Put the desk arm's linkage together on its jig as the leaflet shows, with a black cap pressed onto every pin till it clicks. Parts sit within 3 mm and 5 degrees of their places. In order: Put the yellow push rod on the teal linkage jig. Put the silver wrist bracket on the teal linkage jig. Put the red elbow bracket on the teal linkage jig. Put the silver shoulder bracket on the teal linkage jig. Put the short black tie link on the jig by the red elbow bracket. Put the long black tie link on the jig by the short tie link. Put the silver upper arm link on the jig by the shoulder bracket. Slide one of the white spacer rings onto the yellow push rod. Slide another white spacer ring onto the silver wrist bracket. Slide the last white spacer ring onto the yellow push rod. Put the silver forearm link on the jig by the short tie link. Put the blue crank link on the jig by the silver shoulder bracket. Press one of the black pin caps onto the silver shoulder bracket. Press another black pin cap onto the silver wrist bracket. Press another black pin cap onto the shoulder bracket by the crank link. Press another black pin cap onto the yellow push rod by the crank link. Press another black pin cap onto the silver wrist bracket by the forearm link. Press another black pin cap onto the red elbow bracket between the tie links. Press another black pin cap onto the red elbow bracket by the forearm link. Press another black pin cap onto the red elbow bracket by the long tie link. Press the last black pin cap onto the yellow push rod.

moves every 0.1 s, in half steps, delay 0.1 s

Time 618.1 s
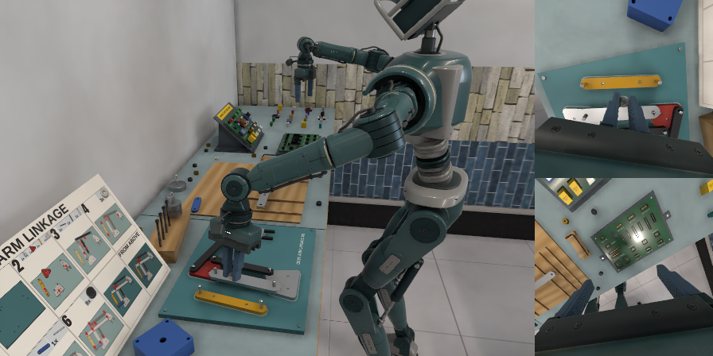C525 R537606677500600500548500588110e610569683 L481648434490598485417500556017e556565438

L460504499500504500500
L436508501500506500500
L423508501500508500500
L430508502500506500500
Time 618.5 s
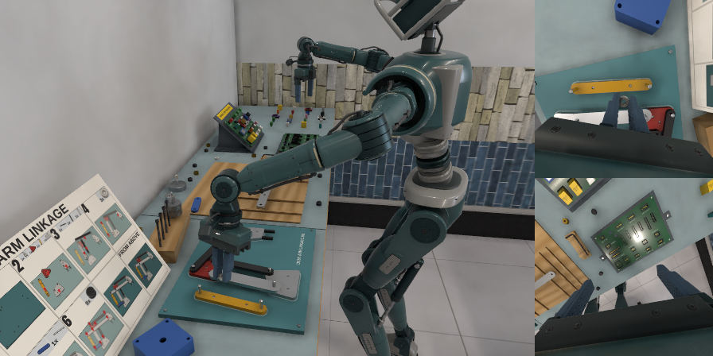C525 R537606677500600501548500588110e610569683 L471649434490598486419500559017e545569444

L450506499499504502500
L474502500
L492500501499502502500
hold
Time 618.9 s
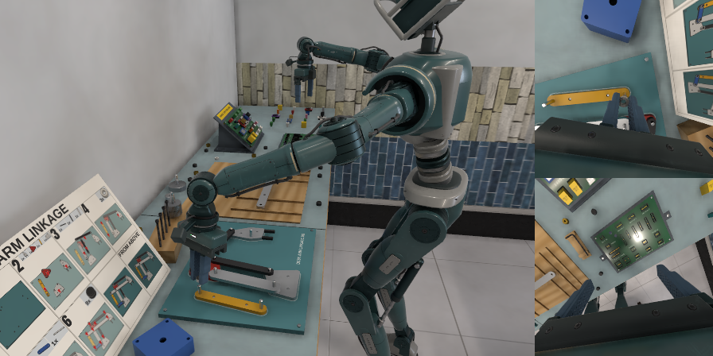C525 R537606677500600501548500588110e610569683 L462650434489598485421500561017e539572447

hold
L500506497
L500510497
L498512499
